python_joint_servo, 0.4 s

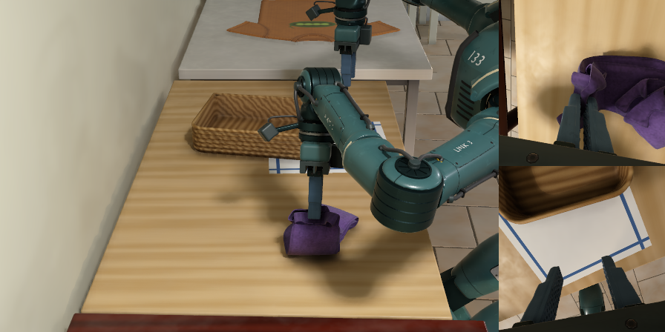R joints 103 48 -82 116 -74 102 -109, 382 -175 161, 0 0 -100, 0 -100 0, 46. L joints 87 65 -77 125 88 -113 64, 358 312 96, -3 26 -96, 10 -96 -27, 6. Torso joints 255. Base. Camera 138 1476 758, 25 -86 -44, -96 -27 -2
right.servo_j([1.801, 0.832, -1.434, 2.022, -1.290, 1.776, -1.911])
right.gripper.move(0.046)
left.servo_j([1.517, 1.138, -1.341, 2.177, 1.538, -1.977, 1.118])
left.gripper.move(0.006)
torso.move(0.255)
base.move(0.000, 0.000, 0.000)

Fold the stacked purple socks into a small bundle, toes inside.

right.servo_j([1.805, 0.830, -1.431, 2.018, -1.285, 1.781, -1.911])
left.servo_j([1.647, 1.006, -1.484, 2.161, 1.554, -2.010, 1.177])
torso.move(0.252)
